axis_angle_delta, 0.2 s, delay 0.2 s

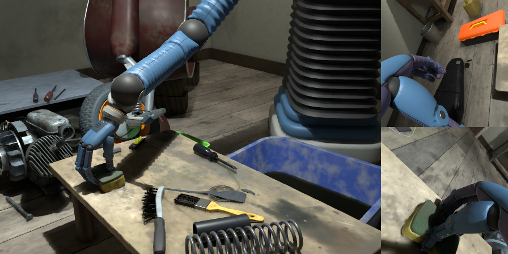R 825 -741 264, 0 0 -100, 71 -70 0, 43, tips 15 7 144, 24 66 142, 6 64 142, -10 61 138. L 875 -15 654, 0 0 -100, -100 0 0, 116, tips 15 27 139, 23 -111 142, 6 -111 142, -11 -112 137. Camera 1708 -417 770, -92 -10 -38, -10 99 -1

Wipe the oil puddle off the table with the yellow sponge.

right position: 3.2 -3.0 -0.1; rotation: -0.91 -0.33 -0.26 0.2; gripper: 2.8; thumb: -0.1 0.6 0.0; index: -0.1 -0.3 0.0; middle: 0.0 -0.1 0.0; ring: 0.0 -0.3 -0.1
left position: 0.0 0.0 -0.1
